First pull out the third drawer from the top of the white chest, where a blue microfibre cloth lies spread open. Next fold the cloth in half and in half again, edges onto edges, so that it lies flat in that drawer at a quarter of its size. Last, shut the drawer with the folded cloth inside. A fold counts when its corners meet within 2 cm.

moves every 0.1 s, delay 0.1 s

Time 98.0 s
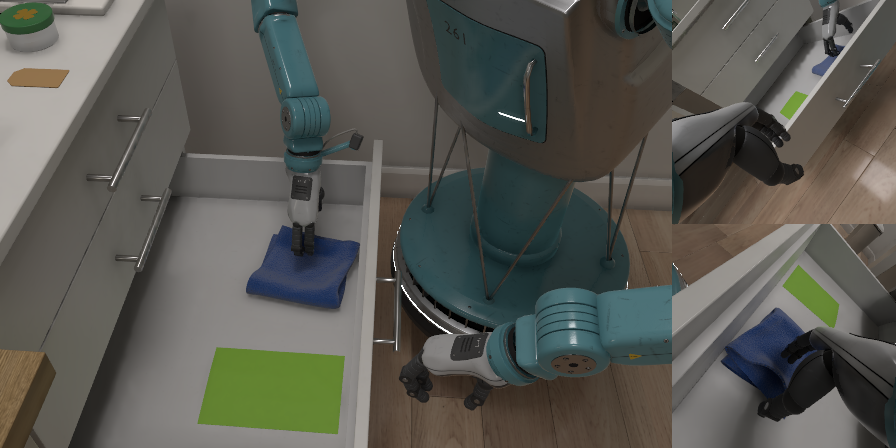C545 R489717469506595530480531407075t515501624i521592626m504592625e470627537 L535682361500600500594500467041t515481624i521426625m504425625e620601343

R505484520
R504481517t500504500i500499500m500497500
R502479511497500500500t500510500i500493500m500492500
R501479504494500501500t500513500i500489500m500488500
R499482496491500502500t500512500i500489500m500488500
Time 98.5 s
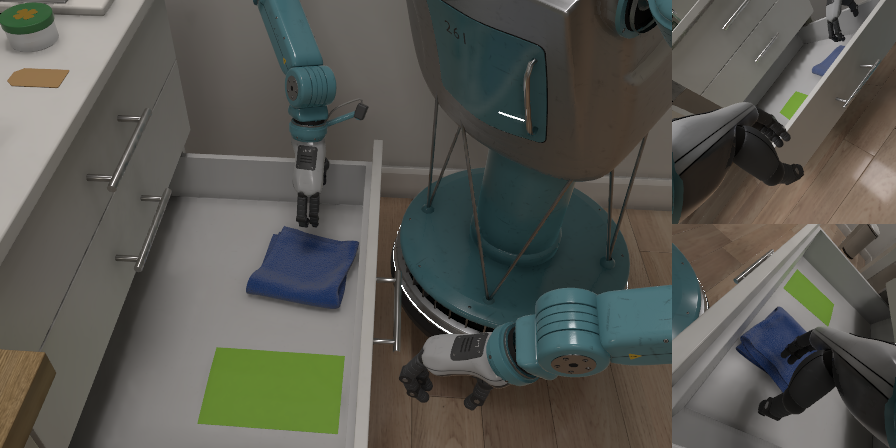C545 R490708478506596528480529406070t515505624i521590626m504589625e469617546 L535682362500600500594500467041t515481624i521426625m504425625e620601343

R498485490489500503500t500510500i500489500m500489500
R496491485490501503500t500503500i500496500m500495500
R496497482491501502500t500502500i500495500m500496500
R496499482492500502500t500498500i500498500m500499500
R496500486493500501500t500504499i500495499m500498499
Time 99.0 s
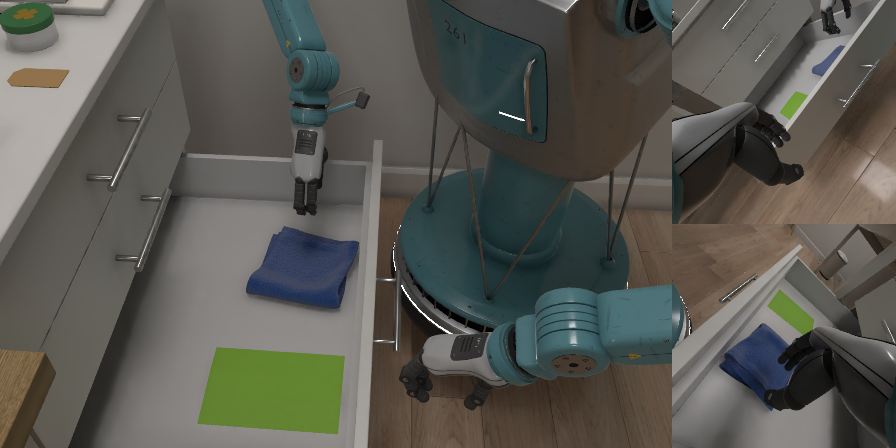C545 R489702471502599510478510403044t515517624i521576626m504575625e470615549 L535682362500600500594500467041t515481624i521426625m504425625e620601343

R498500493496500501500t500501500i500499500m500499500
Rt500503500i500497500m500499500
Rt501507499i500495499m500497499
R500500499t500501500i500501500m500501500
Ri500502500
